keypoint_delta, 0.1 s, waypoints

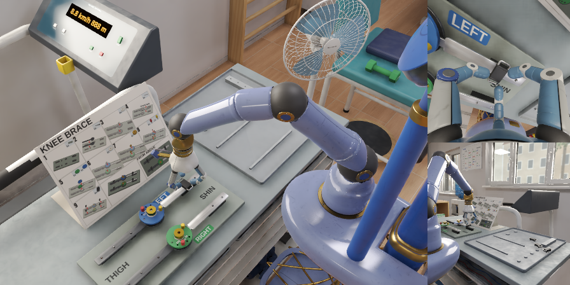R -83 1074 858, 0 100 0, 66 0 76, 35, tips 0 -26 133, 22 13 133, -22 13 133. Base. Camera 1138, 1 72 69, 100 -1 0

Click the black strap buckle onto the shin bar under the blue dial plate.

R501502501513500513487501483t500511500i490494500m511494500 B500500500
